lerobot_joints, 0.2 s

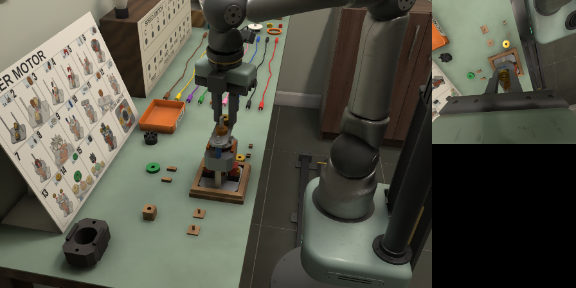R joints -58 -9 -25 102 -4 87 139, 340 164 150, -1 -1 -100, -96 27 1, 23. Torso joints 250. Camera 210 873 597, 17 -80 -58, -98 -20 0
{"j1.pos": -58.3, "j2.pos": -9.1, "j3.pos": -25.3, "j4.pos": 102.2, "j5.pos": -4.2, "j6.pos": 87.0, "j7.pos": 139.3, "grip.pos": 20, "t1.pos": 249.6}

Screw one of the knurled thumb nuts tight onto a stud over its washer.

{"j1.pos": -57.6, "j2.pos": -9.2, "j3.pos": -24.6, "j4.pos": 102.4, "j5.pos": -4.3, "j6.pos": 86.6, "j7.pos": 143.9, "grip.pos": 0, "t1.pos": 249.6}
